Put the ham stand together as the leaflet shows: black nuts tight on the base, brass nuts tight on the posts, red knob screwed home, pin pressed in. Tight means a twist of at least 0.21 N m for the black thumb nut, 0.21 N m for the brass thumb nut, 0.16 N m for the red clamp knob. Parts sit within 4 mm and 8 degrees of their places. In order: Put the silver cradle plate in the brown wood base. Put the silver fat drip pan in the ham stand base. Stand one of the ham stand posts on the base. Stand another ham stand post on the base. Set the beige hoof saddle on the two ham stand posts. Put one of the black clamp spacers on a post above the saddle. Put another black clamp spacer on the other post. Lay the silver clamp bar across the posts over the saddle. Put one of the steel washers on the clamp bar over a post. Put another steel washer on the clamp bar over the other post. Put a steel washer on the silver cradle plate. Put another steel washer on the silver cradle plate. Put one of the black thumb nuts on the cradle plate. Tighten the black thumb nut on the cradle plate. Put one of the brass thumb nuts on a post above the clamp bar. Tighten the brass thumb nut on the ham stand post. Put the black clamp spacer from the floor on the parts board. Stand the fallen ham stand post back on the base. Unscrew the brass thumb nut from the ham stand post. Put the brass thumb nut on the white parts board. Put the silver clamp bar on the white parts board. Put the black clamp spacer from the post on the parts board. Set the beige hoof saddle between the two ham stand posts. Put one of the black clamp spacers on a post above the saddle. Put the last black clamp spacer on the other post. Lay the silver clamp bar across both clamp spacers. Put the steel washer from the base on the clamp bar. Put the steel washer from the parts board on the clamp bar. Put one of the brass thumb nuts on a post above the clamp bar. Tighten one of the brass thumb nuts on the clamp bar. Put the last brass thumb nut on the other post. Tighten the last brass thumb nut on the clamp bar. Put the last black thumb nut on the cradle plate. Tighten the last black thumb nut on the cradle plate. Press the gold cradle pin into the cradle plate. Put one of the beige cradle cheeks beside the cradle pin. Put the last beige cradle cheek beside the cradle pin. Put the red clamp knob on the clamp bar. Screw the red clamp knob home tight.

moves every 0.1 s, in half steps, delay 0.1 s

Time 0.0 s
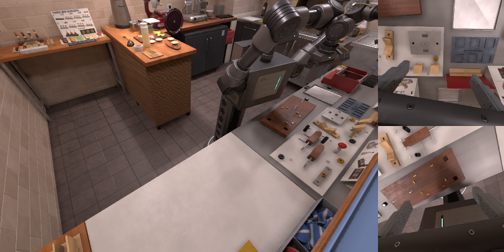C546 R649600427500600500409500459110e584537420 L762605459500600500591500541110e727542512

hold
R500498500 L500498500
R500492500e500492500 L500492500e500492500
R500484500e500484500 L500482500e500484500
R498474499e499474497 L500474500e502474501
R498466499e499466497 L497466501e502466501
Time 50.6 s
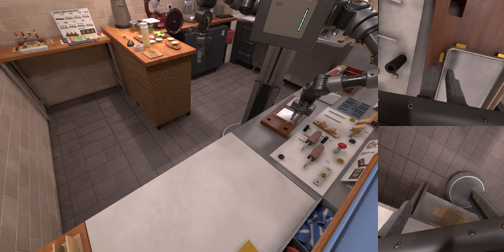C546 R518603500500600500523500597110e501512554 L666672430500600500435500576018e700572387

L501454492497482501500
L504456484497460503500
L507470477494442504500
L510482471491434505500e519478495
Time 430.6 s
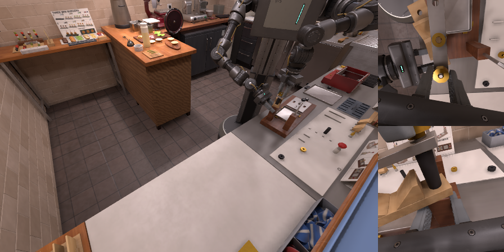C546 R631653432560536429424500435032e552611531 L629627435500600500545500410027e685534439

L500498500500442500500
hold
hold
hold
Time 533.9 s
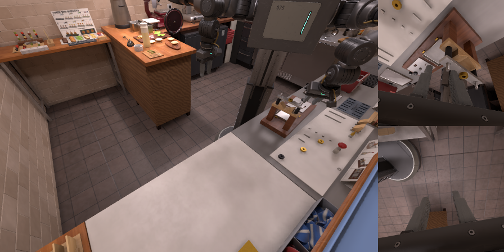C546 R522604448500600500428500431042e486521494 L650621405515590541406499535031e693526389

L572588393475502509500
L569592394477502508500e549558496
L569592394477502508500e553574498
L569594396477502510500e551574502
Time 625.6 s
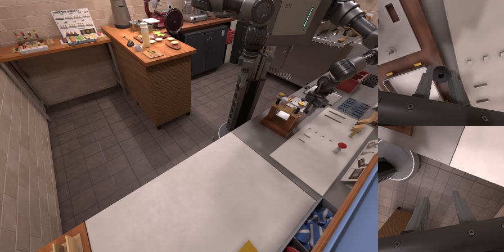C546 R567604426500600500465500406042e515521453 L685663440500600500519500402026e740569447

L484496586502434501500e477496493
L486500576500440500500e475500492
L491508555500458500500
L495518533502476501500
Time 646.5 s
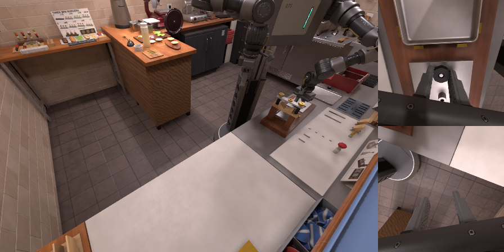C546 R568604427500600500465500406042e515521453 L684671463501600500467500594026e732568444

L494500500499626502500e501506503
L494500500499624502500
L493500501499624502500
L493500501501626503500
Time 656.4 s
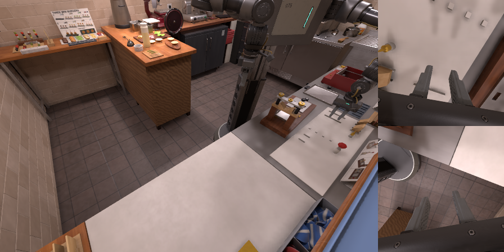C546 R567604427500600500465500406042e515521453 L722661424500600500427500569031e759553453

L584498416
L578498422
L559506440
L534518464
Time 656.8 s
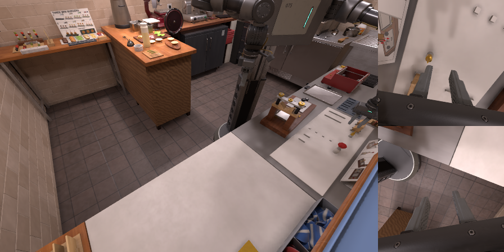C546 R567604426500600500465500406042e515521453 L739661408500600500427500569031e759552452

L515518485
hold
hold
L499500502
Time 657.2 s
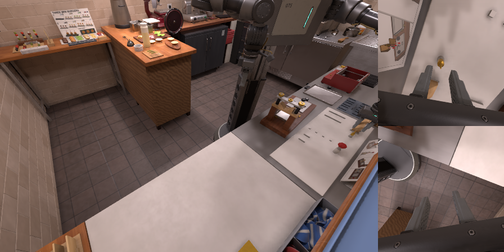C546 R567604426500600500465500406042e515521453 L742664405500600500427500569031e756555451

hold
L500504500
L501516498
L499526497
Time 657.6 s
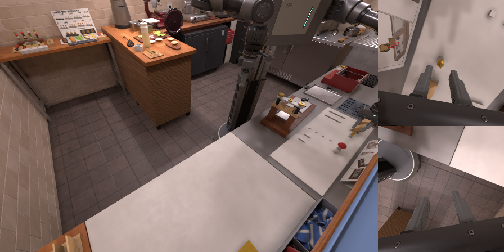C546 R567604426500600500465500406042e515521453 L742664405500600500427500569031e756555451

L500532500e491532501
L500532500e492530503
L500532500e490528503
L500530500e487526499
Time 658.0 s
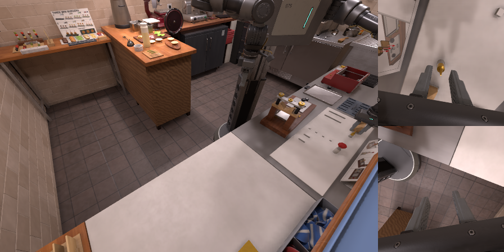C546 R567604426500600500465500406042e515521453 L742670405500600500427500569031e754561451

L500528500
L500524500
hold
hold
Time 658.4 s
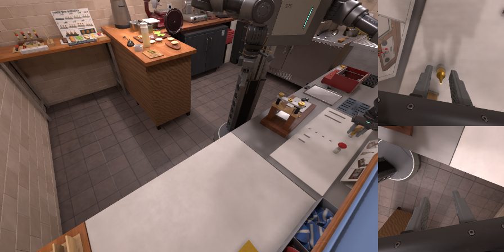C546 R567604426500600500465500406042e515521453 L742675404500600500427500569031e752565451

hold
L500500500499500502469
hold
hold
hold
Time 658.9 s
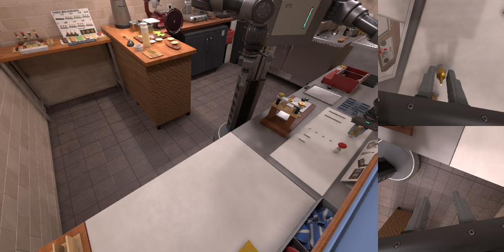C546 R567604427500600500465500406042e515521453 L742676404499600500427500569014e752566451

hold
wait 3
L499482502
L498466504
L489450517
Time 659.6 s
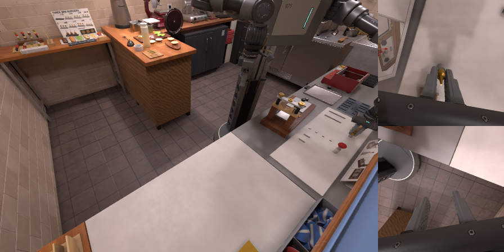C546 R567604426500600500465500406042e515521453 L742674404499600500427500569013e752565451

L476450538
L460460566
L448476585
L439488596
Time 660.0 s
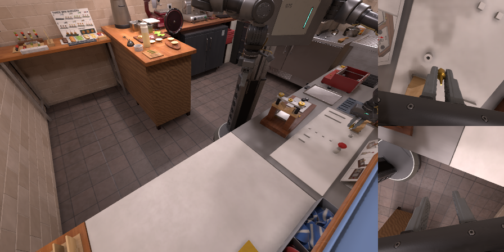C546 R567604426500600500465500406042e515521453 L736665413500600499427500569013e760557454

L437490595
L437490595
L438490598e505502504
L439490596e496504498
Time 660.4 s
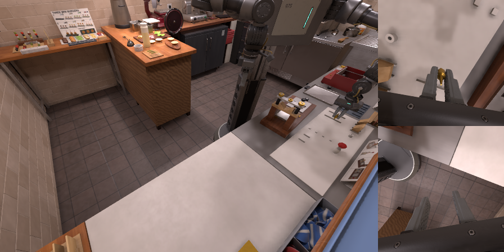C546 R567604426500600500465500406042e515521453 L724663432500600499427500569013e765556458

L439490596e488508493
L438490598e481510488
L439490596
L439490596
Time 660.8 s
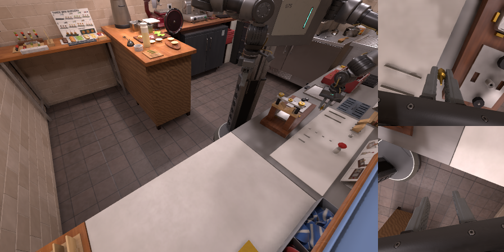C546 R567604427500600500465500406042e515521453 L712661450499600499427500569013e764558457

L437490595
L441492590
L449494583
L466506557
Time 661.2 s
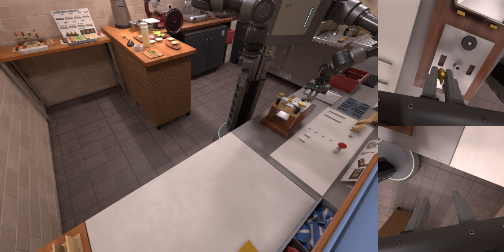C546 R567604426500600500465500406042e515521453 L700659468499600499427500569013e754562452

L480516533
L493516512
hold
hold
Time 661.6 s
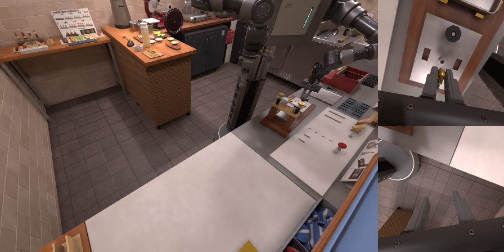C546 R567604426500600500465500406042e515521453 L696662474499600500427500569013e747567449

hold
hold
hold
L493502495
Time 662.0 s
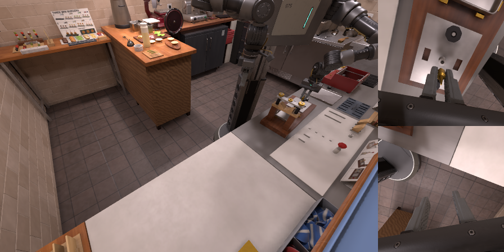C546 R567604426500600500465500406042e515521453 L696662474499600500427500569013e747567449

L487506488500502500500
L487508488
L490508492
hold
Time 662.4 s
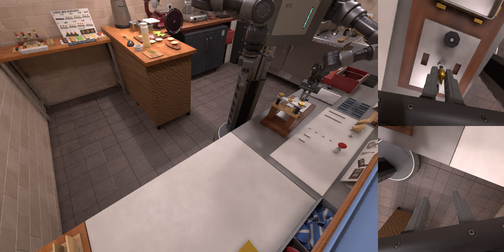C546 R567604426500600500465500406042e515521453 L695663472499600500428500569013e746568449

hold
hold
hold
L502502501
L504504502
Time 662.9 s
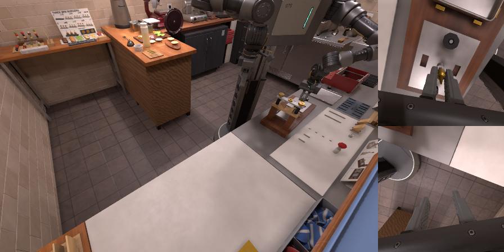C546 R567604427500600500465500406042e515521453 L694663472499600500428500569013e745568449

L504506502497500501500
L504506502
L502506501
L500506500
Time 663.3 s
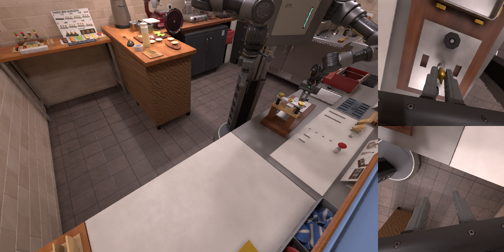C546 R567604426500600500465500406042e515521453 L695664472499600499428500569013e746569450

L500506500
L501506498500498500500
hold
L500500500500500500500
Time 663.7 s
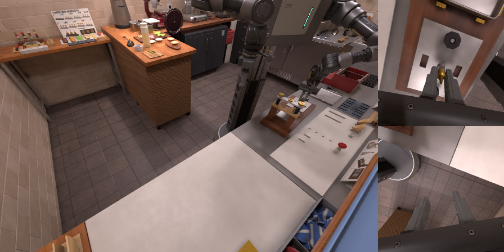C546 R567604427500600500465500406042e515521453 L695665472499600499428500569013e747570450

hold
hold
hold
hold
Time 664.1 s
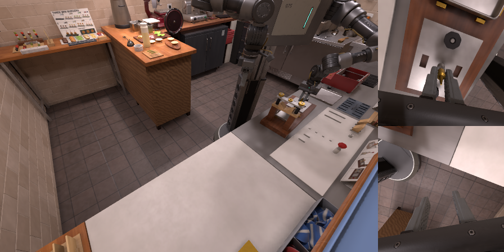C546 R567604426500600500465500406042e515521453 L695665472499600499428500569013e746570450

hold
L501502498
L501506498
L501510498
L501512498
L501512498
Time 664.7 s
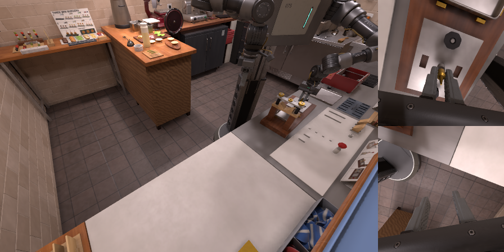C546 R567604427500600500465500406042e515521453 L695666472499600499428500569013e747571450

L501514498
L501516498
L501516498
hold
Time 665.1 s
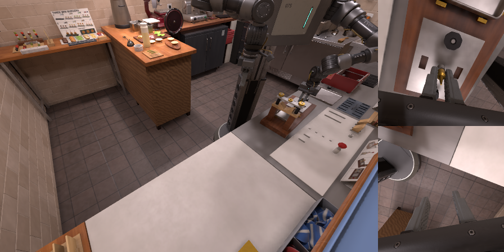C546 R567604427500600500465500406042e515521453 L695667472499600499428500569013e747572451

hold
L501502498
L501498498
L501496498
hold
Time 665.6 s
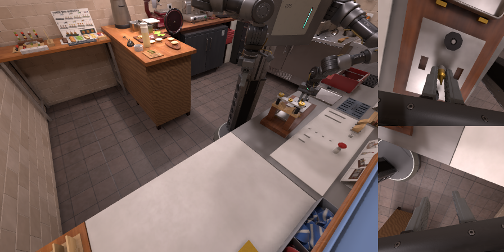C546 R567604426500600500465500406042e515521453 L695668472499600499428500569013e747572451

hold
L500500500500500500500
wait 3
L500500500500500500515
hold
hold
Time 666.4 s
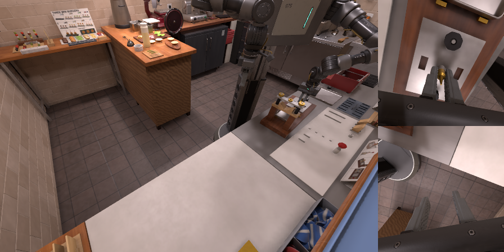C546 R567604426500600500465500406042e515521453 L695668472499600499428500569013e747572451

hold
L499498502
L500484500
L501462498498500499500
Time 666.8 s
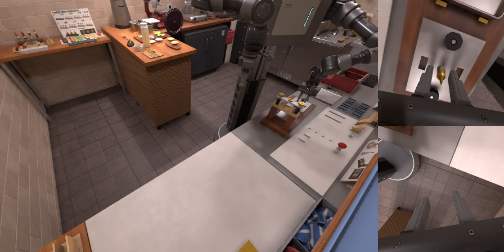C546 R567604426500600500465500406042e515521453 L695668472499600499428500569028e747572451

L502440496498498499500
L506426496500496500531
L530438474500480500500
L561460445501460498500
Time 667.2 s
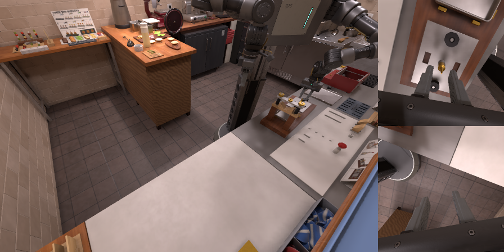C546 R567604426500600500465500406042e515521453 L695658472499600499427500568028e746564448

L587486425503446499500
L594498418502442501500
L594506418500442500500e586476555
L593508417500442500500e566480549
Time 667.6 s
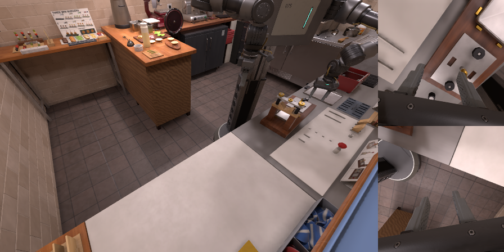C546 R567604426500600500465500406042e515521453 L709652459500600499410500543059e763555456

L590508418500442500500e553486544
L591508416500440500500e543490537
L590510418500442500500e530496527
L594512420500442500500e520498519
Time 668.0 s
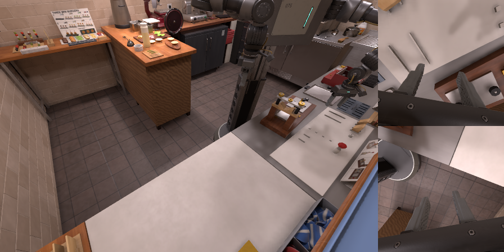C546 R567604427500600500465500406042e515521453 L727654443500600500400500504059e775552465

L594512420500442500500
L592512419498442499500
L587514421499444497500
L577518428501450498500
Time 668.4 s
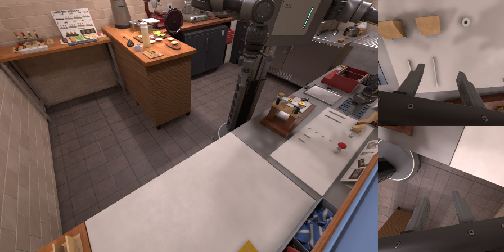C546 R568604427500600500465500406042e515521453 L745656428499600500406499465059e777553467

L556526447500464500500
L534532471498478499500
L513524490
hold
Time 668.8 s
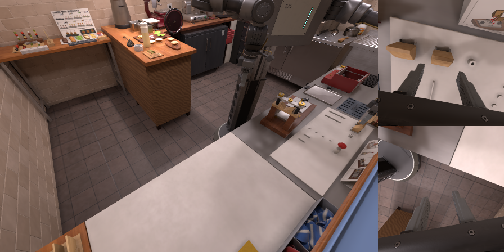C546 R567604426500600500465500406042e515521453 L757661417499600500419500442059e774557465

hold
L497500501
hold
hold
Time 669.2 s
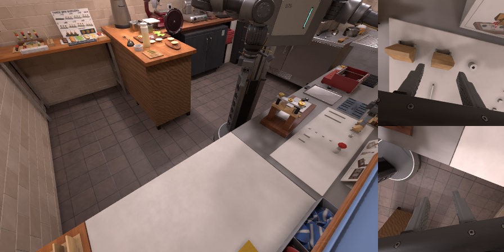C546 R567604427500600500465500406042e515521453 L758662417500600499419500441059e774558465

L501514498
L501526498502500501500
L501536498
L500536500
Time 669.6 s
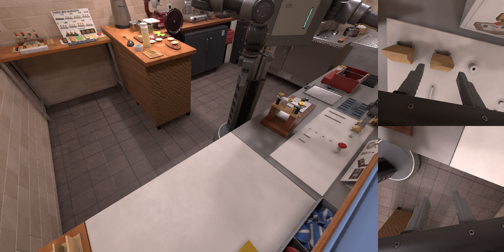C546 R567604427500600500465500406042e515521453 L758665416500600500419500441059e772560464

L500538500
L502536501
L500534500
L499530502
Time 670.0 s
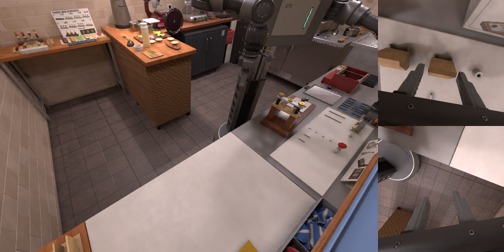C546 R567604426500600500465500406042e515521453 L758672416499600500419500441059e770565463

L500518500
L500506500
hold
L499500502500500500460
